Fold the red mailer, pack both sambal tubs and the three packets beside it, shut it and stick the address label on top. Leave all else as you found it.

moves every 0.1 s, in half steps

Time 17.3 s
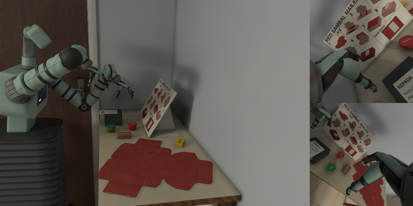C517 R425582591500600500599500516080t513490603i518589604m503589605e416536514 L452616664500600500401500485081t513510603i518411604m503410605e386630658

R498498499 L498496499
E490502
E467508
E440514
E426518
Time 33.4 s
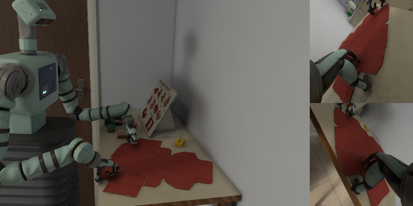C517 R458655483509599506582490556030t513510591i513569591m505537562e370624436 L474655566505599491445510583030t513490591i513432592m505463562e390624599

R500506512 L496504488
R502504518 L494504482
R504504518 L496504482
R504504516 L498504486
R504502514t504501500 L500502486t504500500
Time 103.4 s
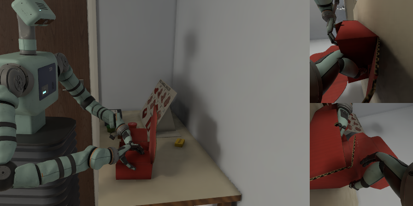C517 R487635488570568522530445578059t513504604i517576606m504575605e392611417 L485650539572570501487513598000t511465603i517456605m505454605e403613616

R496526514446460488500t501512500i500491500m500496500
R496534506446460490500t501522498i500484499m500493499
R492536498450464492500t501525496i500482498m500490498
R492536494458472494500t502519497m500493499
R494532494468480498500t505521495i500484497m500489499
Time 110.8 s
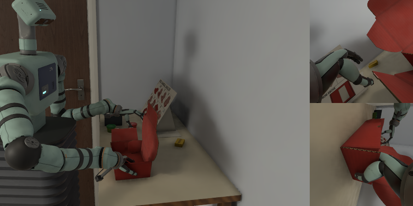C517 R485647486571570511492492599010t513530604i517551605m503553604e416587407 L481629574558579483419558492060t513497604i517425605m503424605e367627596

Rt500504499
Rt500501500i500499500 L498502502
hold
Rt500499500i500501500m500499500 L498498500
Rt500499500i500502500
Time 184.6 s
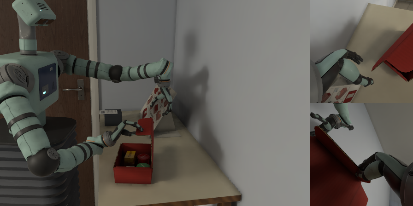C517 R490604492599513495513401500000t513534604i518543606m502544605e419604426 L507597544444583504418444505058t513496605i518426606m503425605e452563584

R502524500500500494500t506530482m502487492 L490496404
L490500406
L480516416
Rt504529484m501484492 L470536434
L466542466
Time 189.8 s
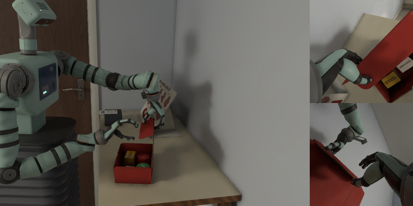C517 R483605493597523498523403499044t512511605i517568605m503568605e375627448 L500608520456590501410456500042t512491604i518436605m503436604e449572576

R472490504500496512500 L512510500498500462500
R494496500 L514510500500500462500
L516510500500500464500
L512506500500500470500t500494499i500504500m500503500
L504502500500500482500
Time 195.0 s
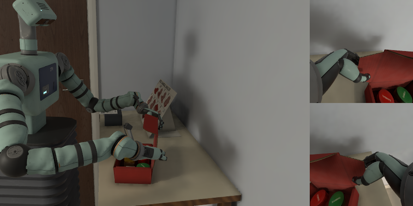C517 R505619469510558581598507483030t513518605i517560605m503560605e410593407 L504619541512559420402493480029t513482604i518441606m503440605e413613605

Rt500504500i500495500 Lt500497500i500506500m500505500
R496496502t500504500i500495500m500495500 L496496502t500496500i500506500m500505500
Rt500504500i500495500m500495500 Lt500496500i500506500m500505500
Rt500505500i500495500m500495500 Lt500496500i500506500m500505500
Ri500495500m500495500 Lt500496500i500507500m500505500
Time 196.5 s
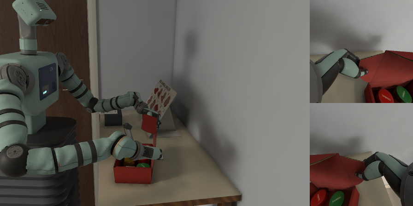C517 R505619470510558581598507482000t513534604i518543605m504545605e410593407 L504618541512559420402493480000t513468604i515458604m504457606e413613605

Ri497479489m500488494 Lt504470483i499520489m501514492
R488496500498514500500t505530483i497479488 L490496502500488500500i501520488
R476494502498532500500i498478488 L478496500502472500500i499520488
R468494508498544500500m497488493e456562530 L470494494504456498500i498520489
R468494512496554498500 L468494490504446498500i498519489e454540426
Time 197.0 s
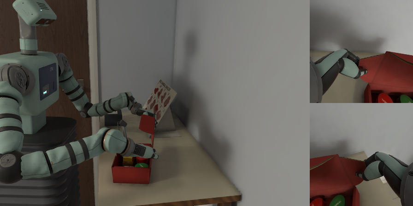C517 R501618470526560576593507463000t512534604i518542605m506545605e404599409 L501618541527560425408494462000t512467604i518459604m503457606e406619598

R468494518496560498500 L468494482504442500500e468528432
R468496524496560500500 L468496476504440500500e482516436
R470496532498550498500 L468496470502448496500m501516491e488510444
R470500540498538494500 L468498464500462492500e490506456
R472504544500530490500t507529483i498477487m503489494 L468500460500472490500e484506456
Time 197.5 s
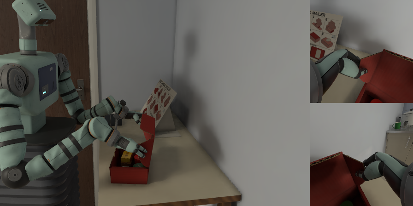C517 R493617474562560551562502422000t513534604i517544606m502542603e395620432 L493618536563560450439498421000t514467603i518457605m504458605e400624584

R474506544500526488500m503492496 L472504460500474488500t504472485i498522488m501513492e480506450
R480506540500518490500 L478506464500482490500
R486506536500506492500 L482508468498494494500
R480514532500494492500t502530483m499490495 L478516476498504492500t502471484i498523487m502511493
R468524526502488490500 L468526482498512490500
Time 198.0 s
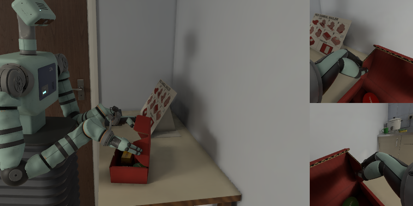C517 R488620479574553542552495415000t516535603i518548607m505546605e387625442 L487620531574553459449505414000t516467603i517454606m502457605e395625577

R464534520502482488500 L464534486498518488500
R466542518502476488500e460484442 L466542488498524488500
R472546514500474492500 L472546490500526492500
R478548512500476496500 L478546494500524496500
R486540514502480500500 L488538494498520500500
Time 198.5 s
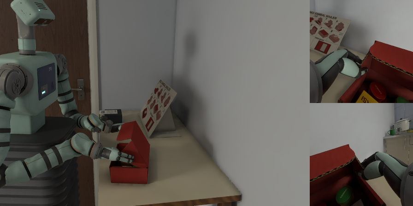C517 R479628479574545550561486422001t518538602i518553608m504550607e376622431 L479628531574545450439513422001t517465603i519450607m501454606e388626590

R494528514502484504500 L494526490498516502500
R498520512
Ri497467484m500482491
L502512492
hold
R502512510504486506500t499523487i497472488m499484492
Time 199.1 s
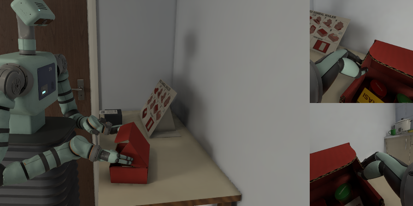C517 R479630479574545550561486422001t519538602i519553608m505551607e374622431 L478630531574544449438514423001t517465603i519449607m501454607e387626593

R502510508t498511495i499486496m499492497 L502514494t499476488i497527487m503515493
R502512504t499500500i499500500m500501500 L502518500t499479489i497526488m503514493
Rt499499500i499500500 L504520502t498480491i497524489m503513494
Rt500499500i499501500m501503500 L504516500t497480491i497523490m502512494
R490502504t500500499i500501499m501502500 Lt496480491i497521491
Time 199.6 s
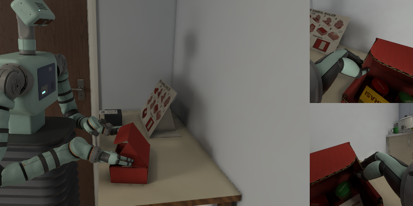C517 R478631479571545554565488425009t520534603i518557608m505553607e374621429 L478632532573545448437513423002t521468603i519452607m506454607e386626593

R470500502t500498500i500502499m501504500e476490484 Lt494480492i497519492
R454484482t496488501i499509498m500508499e462480468 Li497518492
R448460454t494483501i499506496m499510498e452464446 Lm500510495
R464442440496494504500t492485500i499503497m498505498e476450426 Lt495482492i498515493m500508496
R488434446488488512500t493495499i500496499m499499499e516438412 Li500514494m500507496
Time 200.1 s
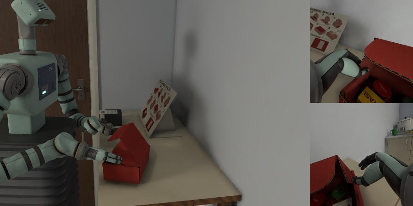C517 R468622470567549555568488428035t513515604i517563605m504562606e366614418 L478632531571545446435512425000t519467603i517455606m504457606e387626594

R508440470480478522500t497494500i500500501m499502500e560428410
R520450492472470530500t500493500i500507501m500508500e594414414 Lt496481491
R524454506466464536500t502489500i500513500m500514499 Lt496481492i499513495
R524454510466464538500t502486500i500517499m500517499
R522452512466464538500t501483500i500518500m500518500
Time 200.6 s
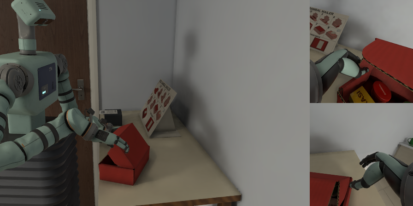C517 R472610468532579552588494454062t513501604i518576605m504576605e390591398 L478632531571546446435512425000t518467603i518455606m503458605e387626595

R522452514466462538500t500486499i500514499m500517500
R524456518466462538500t500491499
R526464522466464538500i500503499
R528478548466464538500
R530496580466464536500
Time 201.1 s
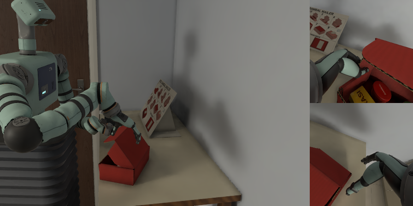C517 R477603476487596526597517485080t513490603i518587605m504590605e420572402 L478632531571546446435512425000t518467603i518455606m503458605e387626595

R528508598468466534500
R526514602470468532500 Li498512495m500506497
R516512580478476522500
R506508546488486510500
R502502518496496504500
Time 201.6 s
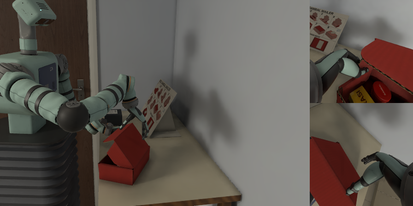C517 R481607495464593500593536500080t513489603i518588604m504590605e444567427 L479632532571545446435512425000t517466603i517455606m502458605e387626595

Lt497481491i500513495m501505498
R498498500
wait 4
R500498500
hold
R500498500
hold
hold
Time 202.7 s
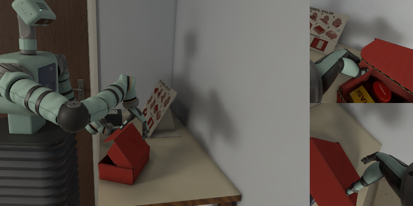C517 R482607495464593500593536500080t513489603i518588604m504590605e444567427 L479632531571546446435512425000t517466603i518454606m502458606e387626595

R478504502500512494500e494508494 Lt497478488i499514494m501506497
R456512506498524486500 Lt498476487i499516493
R450514506498528484500
R452516506498528486500
R462526506498520492500 Lt498476487i502518491m501507496
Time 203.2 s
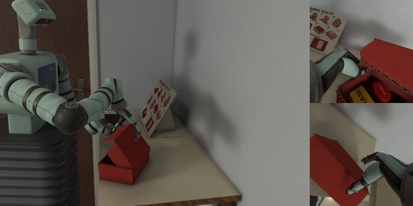C517 R472611495475597505595525481080t513489603i518588604m504590605e443567425 L479632531571546446435512425000t517465603i514455606m502457606e387626595

R474534506498512496500t500504501i500497501m500497500
R482530504t500507502i500498501m500499500
R490518502500500500500t500512503i500495502m500497501 Li500516493m502506497
R506508498500492500500t500502500i500498500m500496500 L502500500
R522502494500486500500t500506501i500498501m500497500 L506500502t497476487i499515494
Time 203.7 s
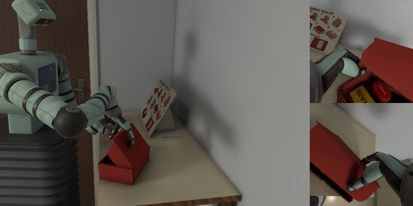C517 R469617496477597505595523478076t513496605i517583606m504587606e442571426 L479632531571546446435512425000t518466603i517454606m503457606e387626595

R532500494500482498500t500506501i500499500 L508502502m501508496
R534498494500480498500t499499500i500502499m500499500e492520496 L510502502
R534498496500480500500 L510500502
R530500498500482500500 L510500502
R520498500500488498500
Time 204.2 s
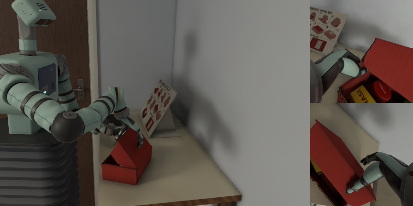C517 R478618495476597501597524495080t514490604i517584605m504585605e440575425 L481632532571546446435512425000t518466603i517454606m504457606e389626594

R510496500t498504501
Rt498506501
R500498500500500500500t497507502
Rt497508502
Rt497508502
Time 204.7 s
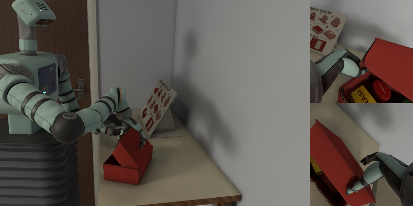C517 R479618494477597501597523497080t514490603i517584605m504585605e440575425 L482632532571546446435512425000t518466603i517454606m504457606e389626594

R496498502t497507502i500502500m500502500 Lt497472483i499518491m500510494
R486498502500510498500 Lt498470481i499520490m500511494
R474498504500520498500 Lt498469481
R466498506500524500500 Lt498470481i498520490m502506497
R466498508500522500500 Lt499477488i499516493m502504498
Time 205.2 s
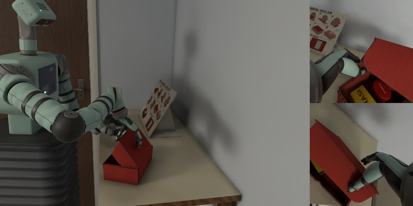C517 R475618495478597504596523485078t511495605i518586605m504586605e441574425 L482632532571546446435512425000t518465603i517454606m501458605e389626594

R480496506500514500500t500501500 L498496500t499492496i500506498m501502499
R492498502 L498494500t499500500i498500500m499500500
Rt501499500 L498492500t498501500i497498500m499498500
Rt502499500 L494494500t498501500i499498500m499497500
Rt502498500 L480494504t499502500i499497500m499497500
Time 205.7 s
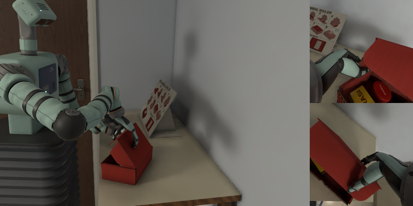C517 R473618496478597505595523480079t511494605i518586605m504586605e441573426 L482632532570546446434512425001t519468603i518452606m501456605e389626594

Rt502499500 L462494512t498506500i499494499m499493500
L458490534t497513501i499487499m500488500
Rt501500500 L470484556t496514501i500487498m502487499e472490552
L502482566t496510501i501492500m502489500e498482558
L536482564t497504500i501498500m502494500e520480550
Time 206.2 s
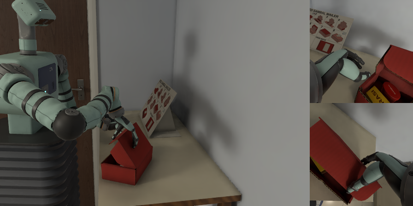C517 R472618496478597505595523480080t513493604i518586605m504586605e441573426 L475629542570546445434512426028t515481604i517439605m502442605e382624605

Rt501500500 L556482554t498501500e538480536
Rt501500500 L560486540m501499500e542482524
L542490524
L520494510
R496496500 L506494504
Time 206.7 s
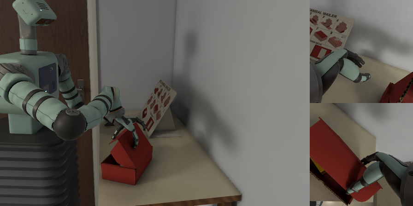C517 R473618496478597505595523480080t513491604i518586605m504586605e441573426 L487627552570546445434512426030t513482604i518439605m503440605e390620611

hold
hold
hold
Rt500502501
hold
L498498498
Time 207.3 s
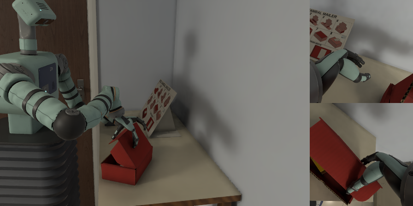C517 R472618496478597505595523480080t513492604i518586605m504586605e441573426 L487626552570546445434512426030t513482604i518439605m503440605e390620611

hold
L498498498
hold
hold
R490500504498506496500t499500500i500498500m500498500
R482504506498512494500t500505501i500498501
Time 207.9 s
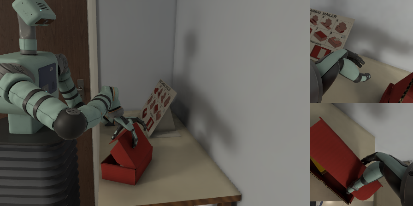C517 R472618496479598505595522478080t513492604i518587605m504587605e442572426 L487627552570546445434512426030t513482604i518439605m503440605e390620610

R480508506498508490500t500507501i500496501m500497500
R480512506496502486500t501508502i500496501m500497500
R478516506496500484500i500494501m500496500
R480518506496500484500m500495500
R490516504496500486500
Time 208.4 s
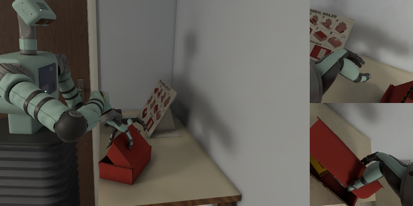C517 R468622497494600502596506474074t513497605i518584605m504584605e442575428 L487627552570546445434512426030t513482604i518439605m503440605e390620610

R498512500496500490500
R500512500496500490500m500499501
R498512500496500488500i500497501
R498508500498500492500t500504501i500497501m500498501
hold
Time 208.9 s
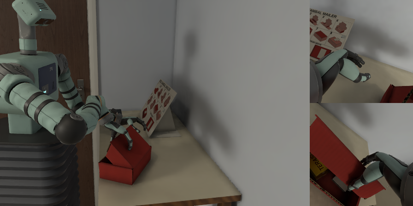C517 R468624497504600500596496474071t513498606i517582606m504582606e441578429 L487627552570546445434512426030t513482604i518439605m503440605e390620610

R498500500500500500500
hold
R496502500498500500500
R490508502496504492500
R484514506494506484500
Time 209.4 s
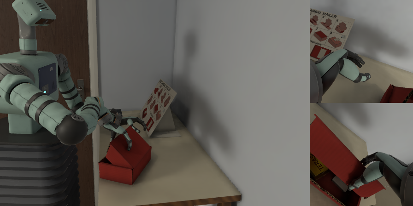C517 R468625497507600498596493473070t513499606i518582606m504581606e441579430 L487627552570546445434512426030t513482604i518439605m503440605e390620610

R484516506494504480500i500497500
R486516504494502482500t501502500
R488516504496500484500e486536512
R488516504496500484500e482542510
R488518502494500482500e480540510
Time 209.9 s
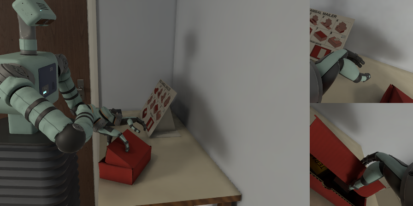C517 R466629498525596493592474472070t513499606i518582606m504583606e439587434 L487627552570546445434512426030t513482604i518439605m503440605e390621610

R488518504494500486500e480536510
R488510504500500502500t501501500e480528502
R486504504506500518500i500497501e482522494
R484504504508500524500i500499500m500499500e480520492
R484506504508500522500t499500500i500501500m501500500e480520494
